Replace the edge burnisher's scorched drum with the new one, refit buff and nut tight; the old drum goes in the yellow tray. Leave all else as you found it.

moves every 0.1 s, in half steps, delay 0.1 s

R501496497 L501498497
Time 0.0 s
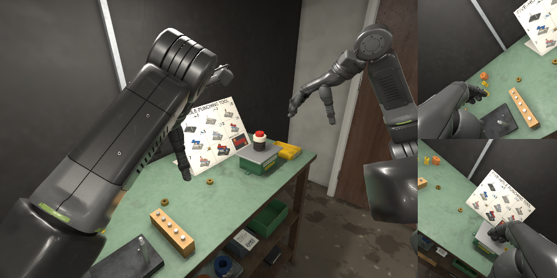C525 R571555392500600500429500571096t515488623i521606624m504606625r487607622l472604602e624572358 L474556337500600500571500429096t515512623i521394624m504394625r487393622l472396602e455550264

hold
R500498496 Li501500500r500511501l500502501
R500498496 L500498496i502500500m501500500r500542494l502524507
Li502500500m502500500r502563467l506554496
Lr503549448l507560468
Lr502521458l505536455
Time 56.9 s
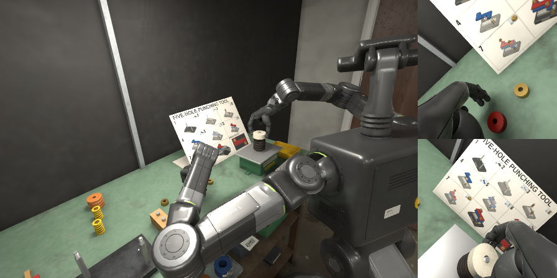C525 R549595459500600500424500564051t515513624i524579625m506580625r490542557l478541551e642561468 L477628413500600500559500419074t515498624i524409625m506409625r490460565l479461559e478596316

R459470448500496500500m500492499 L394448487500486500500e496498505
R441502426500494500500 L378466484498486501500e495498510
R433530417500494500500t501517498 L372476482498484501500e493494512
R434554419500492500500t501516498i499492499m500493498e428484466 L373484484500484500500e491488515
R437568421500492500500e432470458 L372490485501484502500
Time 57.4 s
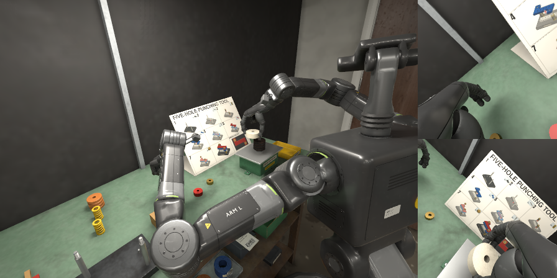C525 R537590446500600500421500562051t515513624i524579626m506580625r490543556l478542551e629557463 L449616410501600500567499426074t515498624i524409625m506409625r490460566l479461559e477594319

R442576428501492502500t501515498e435486461 L372492485499482503500
R448584434501492502500t501516498m500493499e429516467 L370496483499482503500
R456594443498492501500e438554481 L372500485499482503500
R464600454498492501500 L370502483499484503500
R476596470500494500500e460574493 L374504486499486503500
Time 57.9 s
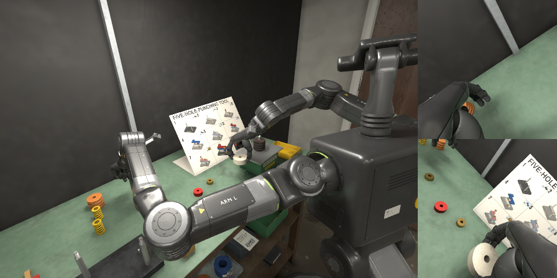C525 R522611428501600500417500556051t515513624i524579625m506580625r490543556l478542551e612558454 L416614406502600500578499437074t515498624i524409625m506409625r490460566l479461559e473587326

R488586481501494502500e474586500 L374504486499486503500
R496570491e486586504 L387506487499486503500
R502552496e491574501 L403504489500490504500
R503532498e494550499 L430504491500492504500
R503516498 L458500494
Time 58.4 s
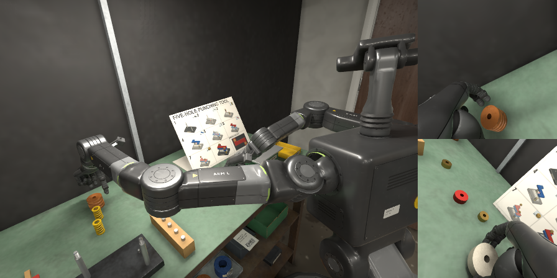C525 R518631423500600500415500552051t515513624i524579625m506580625r490543556l478542551e606578455 L388616403502600500584498445074t515498624i524409625m506409625r490460566l479461559e469574345

R502506499 L483498496
hold
hold
hold
hold
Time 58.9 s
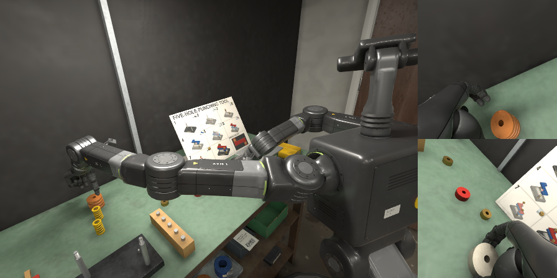C525 R518634423500600500415500552051t515513624i524579625m506580625r490543556l478542551e606581455 L379617402500600500585500448074t515498624i524409625m506409625r490460566l479461559e468572353

hold
L506498498
L509498499
hold
hold
hold
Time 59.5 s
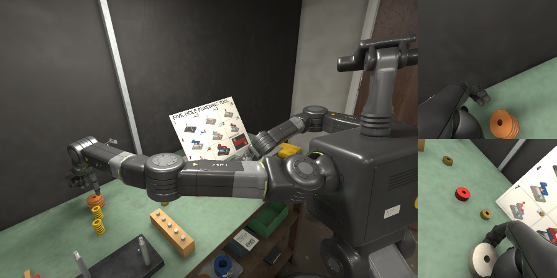C525 R518634423500600500415500552051t515513624i524579625m506580625r490543556l478542551e606581455 L380617402500600500585500448074t515498624i524409625m506409625r490460566l479461559e468573352

Rt501509499i499495499m500496499 L503514501
Rt500502500i500499500m500499500 L503534501
Rt500499500i500501500m500501500 L502546499
R504496500t500499500i500502500m500502500 L503546498
R504474500t500499500i500502500m500503500 L504536500
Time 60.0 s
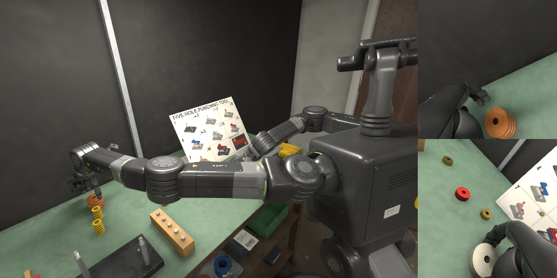C525 R518635423500600500415500552053t515511624i524579625m506580625r490543556l478542551e606581455 L379623403501600500585499448074t515498624i524409625m506409625r490460566l479461559e468575352

R504446500t500498500i500503500m500503500 L504526500
R508416505500502500500t500494500i500507500m500507500r500499502l500499502 L506512498
R515400512500504500500t500491500i500510500m500508500r500498504e508426497
R523390525500506500500t500493500r500497504l501498505e525390498
R535388537500508500500m500503500r500499505l500499504e545374500
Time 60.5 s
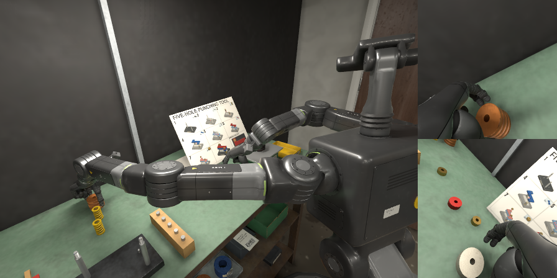C525 R519620425500600500416500554068t515505625i524588625m506588625r490542558l478541553e608573455 L379630403500600500585500448074t515498624i524409625m506409625r490460566l479461559e468577352

R547398551500508500500t500499500l500500503e559396503
R556408561500508500500r500501503l500500502e569410503
R563420569500508500500r500500502e579436511
R569430577500508500500r500500502l501500501e577462517
R571444580499508498500l501500501e577488524
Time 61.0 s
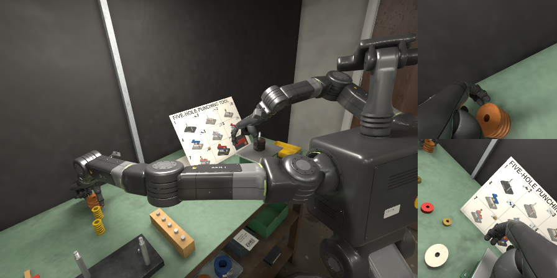C525 R529597436500600501419499559074t515502624i524591625m506591625r490541564l478540558e625547457 L379630403500600500585500448074t515498624i524409625m506409625r490460566l479461559e468577352

R572460582499508498500r500499501e575498523
R565488572500506500500e566508522
R554512558500504500500l500499501e556518521
R533540533e524540523
R512558511e505540518
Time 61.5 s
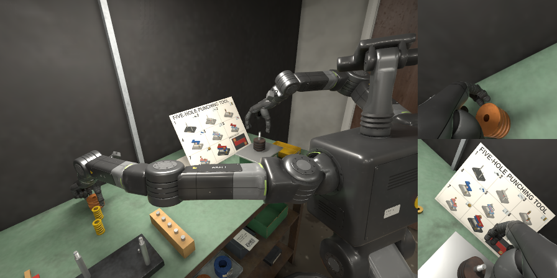C525 R548589457500600500423500564074t515502624i524591625m506591625r490540566l479539559e644547463 L379630403500600500585500448074t515498624i524409625m506409625r490460566l479461559e468577352

R502566499
R502558499
R503546498
R504530500
R503514498
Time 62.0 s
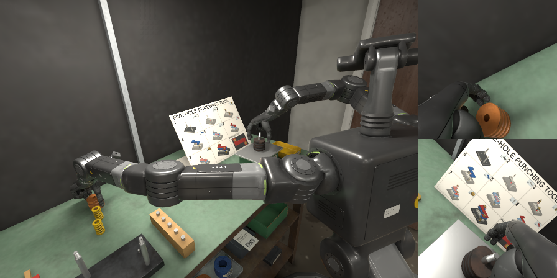C525 R549603459500600500423500564074t515502624i524591625m506591625r490540566l478539560e645556466 L379630403500600500585500448074t515498624i524409625m506409625r490460566l479461559e468577352

hold
hold
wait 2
L504494500
hold
hold
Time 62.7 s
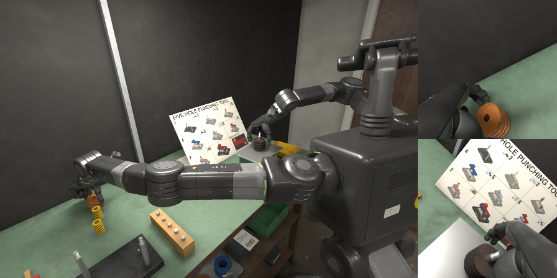C525 R549606459500600500423500564074t515502624i524591625m506591625r490540566l478539560e645557467 L379630403500600500585500448074t515498624i524409625m506409625r490460566l479461559e468577352

L504496500
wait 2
Rt500505500i500494500m500494500 Lt500494500i500506500m500506500
Rt500511500i500489500m500489500 Lt500489500i500511500m500511500
Rt500511500i500488500m500488500 Lt500488500i500512500m500512500
Rt500511500i500490500m500494500 Lt500489500i500510500m500506500
Rt500503500i500495500m500495500 Lt500490499i499505500m500505499r500500499l500500499
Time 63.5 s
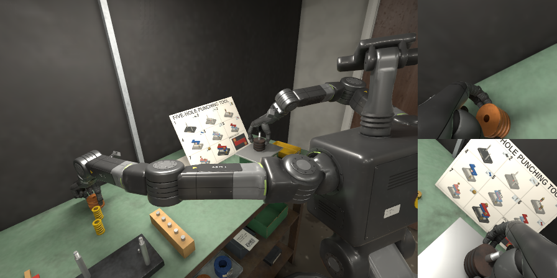C525 R549606459500600500423500564053t515512625i524580625m506580625r490540566l478539560e645557467 L379629403500600500585500448052t515487624i524420625m506420626r490460566l479461559e468577352

Rt500501500i500499500m500498500 Lt502476496i499511499m500511497r500500497l500500498
Rt501518497i499491499m500491498r500501498l501501498 Lt503462488i498519496m500519494l500500497
Rt503536491i498483497m500484495r500500497 Lt504461487i498520495m500520493r500500497
Rt504541487i498480495m499481494r500500497l501500497 Lt503463488i498522495m499522494r500500497l501499498
Rt504535490i498483496m499484495r500500497l500500498 Lt502468491i498519496m499519495r500500497l501499498
